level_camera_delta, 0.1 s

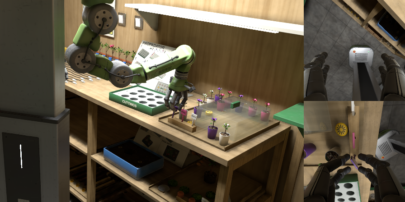R 146 546 1485, -9 99 8, -71 0 -70, 18, tips 18 -17 147, 18 17 147, -18 17 147, -18 -17 147. L -465 485 1642, 0 100 0, 99 0 -16, 126, tips 18 74 147, 18 -74 147, -18 -74 147, -18 74 147. Base. Camera 1473, 3 33 94, 100 -8 0

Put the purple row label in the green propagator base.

R496499505500500500501t500500500i500500500m500500501r500500500 L500500500500500500500 B500500500
